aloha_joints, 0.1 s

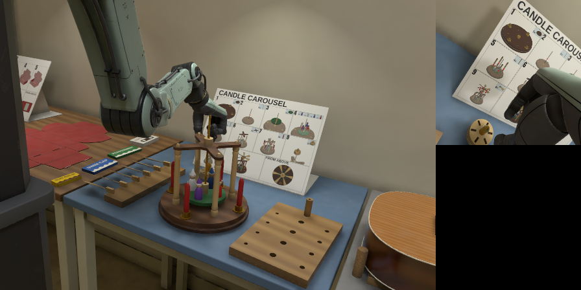R joints -17 20 79 -19 -64 28, 706 141 135, 4 -2 -100, 99 -16 4, 15, tips 19 32 149, 20 80 150, 8 52 89, -13 48 79. Torso joints 780. Base. Camera -276 -415 527, 83 44 -34, 49 -87 7
[-0.290, 0.341, 1.386, -0.327, -1.119, 0.495, 0.13, 0.019, 0.032, 0.149, 0.020, 0.080, 0.150, 0.008, 0.052, 0.089, -0.013, 0.048, 0.079, 0.780, 0.000, 0.000, 0.000]

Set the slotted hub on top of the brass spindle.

[-0.302, 0.400, 1.193, -0.426, -1.031, 0.698, 0.13, 0.019, 0.032, 0.149, 0.020, 0.080, 0.150, 0.007, 0.053, 0.089, -0.013, 0.048, 0.079, 0.780, 0.000, 0.000, 0.000]
